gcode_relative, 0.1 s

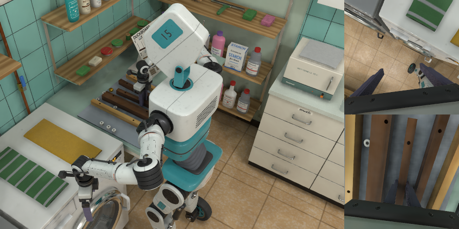R 443 -203 825, 0 1 -100, 9 -100 -1, 24. L 150 517 947, 0 0 -100, 64 -77 -1, 128. Base. Camera -519 990 2254, 38 -60 -71, -82 -57 5

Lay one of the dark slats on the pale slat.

T1 G91 G1 X0.0 Y0.0 Z4.8 A0.0 B0.0 C0.0 S0.2
